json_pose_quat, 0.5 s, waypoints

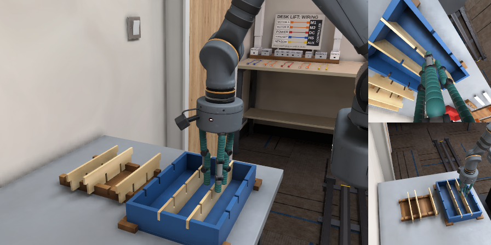R 393 149 69, 0 0 -100, -100 0 0, 30. Base. Camera 172 799 447, 40 -86 -32, -90 -43 0
{"arm": {"position": [0.393, 0.149, 0.069], "rotation": [0.000, 0.707, -0.707, 0.002], "gripper": 0.030}, "base": [0.000, 0.000, 0.000]}

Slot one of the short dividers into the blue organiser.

{"arm": {"position": [0.438, 0.152, 0.103], "rotation": [0.000, 0.707, -0.707, 0.003], "gripper": 0.042}}
